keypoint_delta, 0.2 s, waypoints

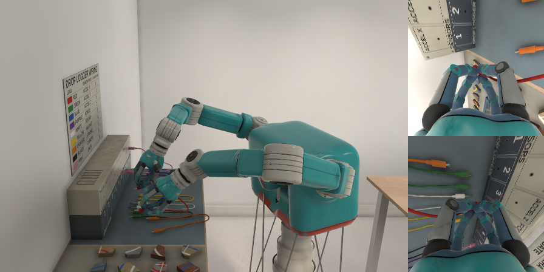R -211 542 1197, -46 88 -10, -77 -34 54, 4, tips 0 -11 121, 4 0 117, 0 7 118, -14 0 122. L -170 544 1034, -77 64 -6, 40 55 73, 5, tips 0 12 119, 5 0 117, 0 -6 117, -14 0 120. Base. Camera 650, 0 29 96, 100 -2 0

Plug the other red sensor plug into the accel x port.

R512521491468484508479483506t500512493i489500492m500488492r521500486 L495494478499498517499504527t500492495i491500494m500510493r515500491 B501500500
